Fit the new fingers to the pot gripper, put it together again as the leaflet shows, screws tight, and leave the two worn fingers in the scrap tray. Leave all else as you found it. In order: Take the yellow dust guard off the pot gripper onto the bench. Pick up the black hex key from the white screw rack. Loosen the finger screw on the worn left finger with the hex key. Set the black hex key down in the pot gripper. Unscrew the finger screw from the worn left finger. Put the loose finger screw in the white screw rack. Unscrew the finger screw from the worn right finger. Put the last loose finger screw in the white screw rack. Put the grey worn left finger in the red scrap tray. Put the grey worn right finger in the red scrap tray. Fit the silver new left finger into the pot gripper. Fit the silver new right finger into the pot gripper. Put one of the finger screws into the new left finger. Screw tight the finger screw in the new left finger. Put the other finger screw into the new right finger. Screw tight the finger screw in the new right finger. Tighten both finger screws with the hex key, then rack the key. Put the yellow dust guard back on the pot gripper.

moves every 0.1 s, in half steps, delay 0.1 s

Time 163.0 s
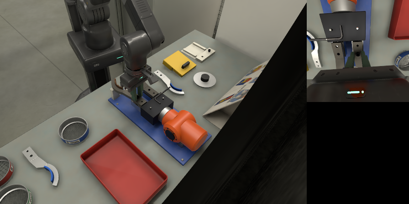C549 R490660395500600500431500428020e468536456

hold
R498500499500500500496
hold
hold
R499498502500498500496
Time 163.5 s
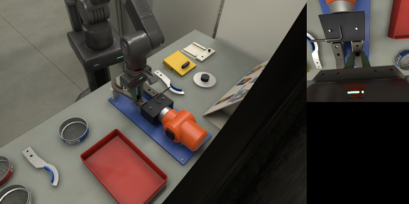C549 R490660394500600500430500428019e468536456

R499498502500498500496
R499498502500500500496
R499498502500500500497
hold
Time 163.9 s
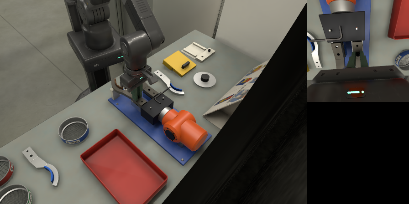C549 R490660394500600500431500428012e468536456

R499498502500500500497
R499498502500500500497
R499498502500500500497
R499498502500500500497
R499498502500500500497
R499498502500496500497
R499498502500478500497
R499498502500456500497
R499498502500428500497
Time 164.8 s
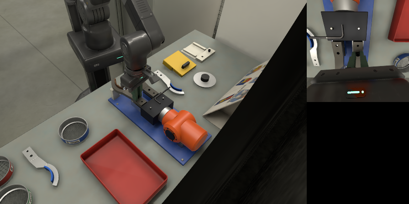C549 R490660394500600500440499420012e468536456

R499498502500406500497
R499498502500398500497
R499498502500396500497
R499498502500394500497
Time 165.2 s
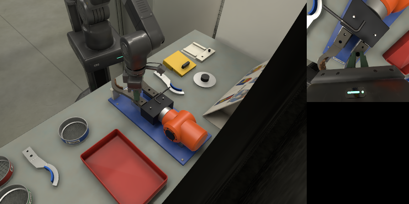C549 R490660395500600499503499400012e468536456

R499498504500394500497
R499498504500396500497
R499498504500396500505
R499498504502396501500
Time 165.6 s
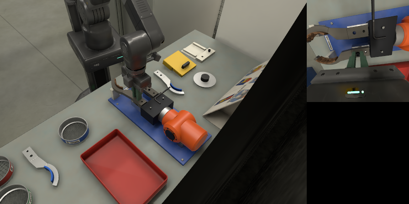C549 R490660394500600499573499432012e468536457

R499498504502396501500
R499498504500394500500
R499498504500394500500
R499498504499396502500
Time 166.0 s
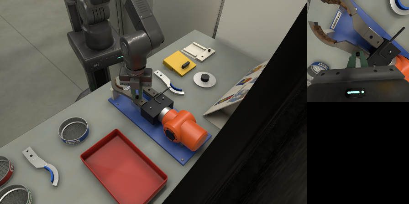C549 R490660394501600499600499503012e468536456

R499498504501396502500
R499498504502394501500
R499498504502394501500
R499498504500396500500
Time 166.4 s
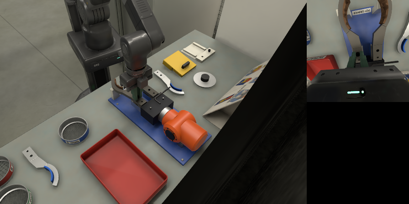C549 R490660394500600500569500573012e468536456

R499498504500396500500
R499498504500396500500
R499498504500396500500
R499498504500396500500
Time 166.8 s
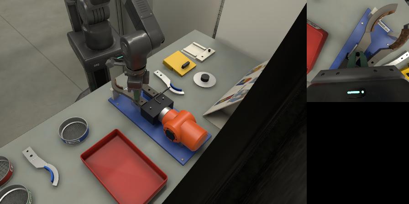C549 R490660394500600500498500600012e468536457

R499498504500394500500
R499498504499394502500
R497498503499396502500
R498498501500396500500
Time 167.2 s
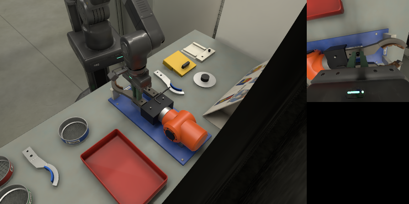C549 R490660394499600500428500569012e468536457

R498498501502396501500
R499498502500394500500
R499498502500398500500
R499498502500418500500
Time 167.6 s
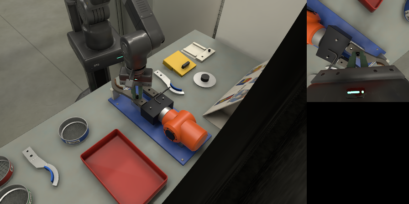C549 R490660394500600500400500498012e468536457

R499498502500440500500
R499498502500466500500
hold
hold
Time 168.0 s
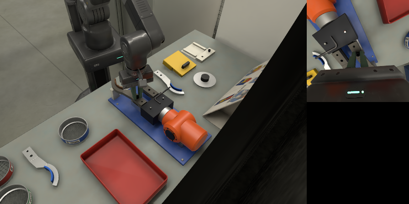C549 R490660394499600500408499462012e468536457

R499498502500502500514
R499498502500500500508
R499498502500500500500
hold
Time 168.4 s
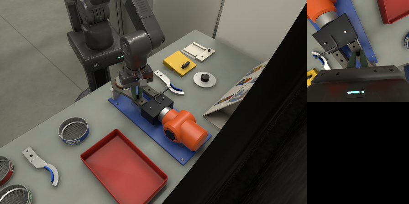C549 R490660394499600500408499462019e468536457

hold
hold
R498500501500522500500
R498500501500548500500
R499498502500574500500
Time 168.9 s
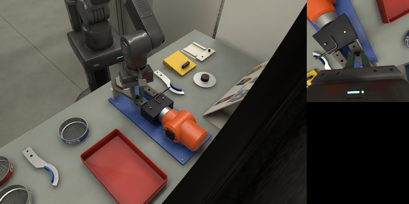C549 R490660394499600500405499468020e468536456

R499498502500592500500
R499498502498602499500
R499498502498604499500
R499498502500604500500
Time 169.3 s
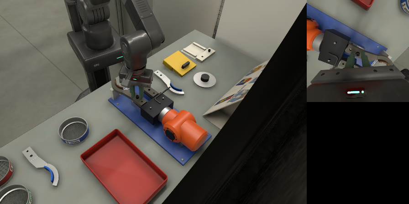C549 R490660394500600500405500531020e468536457

R499500502500606500500
R500500500500606500500
R499498502500604500500
R498498501500604500500
